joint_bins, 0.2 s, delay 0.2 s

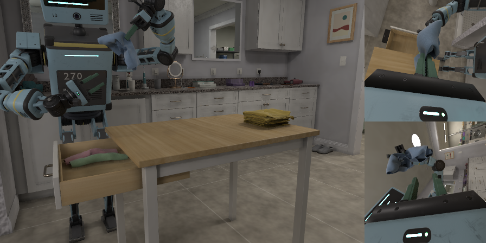R joints 75 29 -71 89 11 49 -35, 487 26 1005, -3 87 49, -6 49 -87, 37. L joints 112 34 -43 85 -72 102 -31, 528 152 1186, -1 -64 -77, -100 0 1, 4. Torso joints 406. Base. Camera 1630 -150 1017, -87 45 -18, 46 89 -1

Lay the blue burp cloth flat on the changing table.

130 125 125 129 138 127 149 82 128 128 128 128 128 128 128 14 128 128 128 128
